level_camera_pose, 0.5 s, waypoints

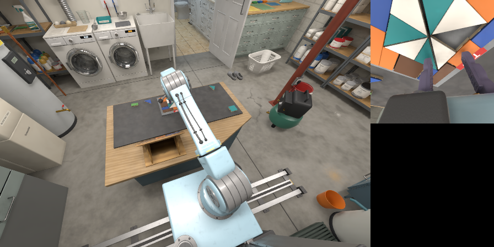R -104 695 717, 0 100 0, 90 0 -44, 45. Base. Camera 744, 0 80 60, 100 0 0
R474674429500600500590500456045 B500500500

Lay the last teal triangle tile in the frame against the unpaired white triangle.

R490670447493599511599505513045
